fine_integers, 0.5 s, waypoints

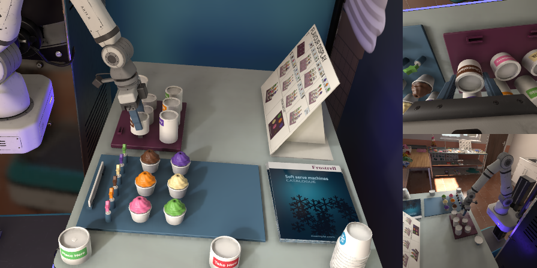R 472 -102 76, 25 -3 -97, 14 99 1, 55. Camera 495 -1275 853, 11 81 -57, 99 -10 6
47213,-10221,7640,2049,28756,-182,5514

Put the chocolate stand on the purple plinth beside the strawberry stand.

47436,-10204,6532,2042,28759,-184,4532
